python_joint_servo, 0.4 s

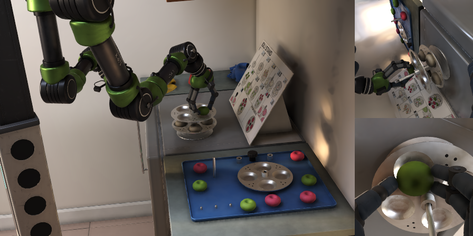R joints -36 19 85 -22 -70 -145, 555 76 964, 0 0 -100, -100 -4 0, 37, tips 0 -27 145, 12 28 146, -12 27 146. L joints 52 -9 107 34 -106 -136, 345 299 985, 18 -92 -35, 30 39 -87, 126, tips 0 75 145, 12 -74 147, -12 -74 147. Torso joints 747. Base. Camera -230 -1378 1704, 38 82 -42, 89 -45 -7
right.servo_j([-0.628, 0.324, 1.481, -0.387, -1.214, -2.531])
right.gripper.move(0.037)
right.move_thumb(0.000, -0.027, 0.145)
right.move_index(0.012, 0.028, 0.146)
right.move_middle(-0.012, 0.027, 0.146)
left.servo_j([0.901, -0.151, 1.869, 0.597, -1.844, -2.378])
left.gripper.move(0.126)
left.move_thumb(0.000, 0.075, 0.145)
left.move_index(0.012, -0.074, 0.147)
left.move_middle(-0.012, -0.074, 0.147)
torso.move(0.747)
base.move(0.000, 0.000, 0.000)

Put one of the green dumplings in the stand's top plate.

right.servo_j([-0.624, 0.319, 1.475, -0.387, -1.203, -2.529])
right.gripper.move(0.022)
right.move_thumb(0.000, -0.022, 0.144)
right.move_index(0.012, 0.024, 0.146)
right.move_middle(-0.012, 0.023, 0.146)
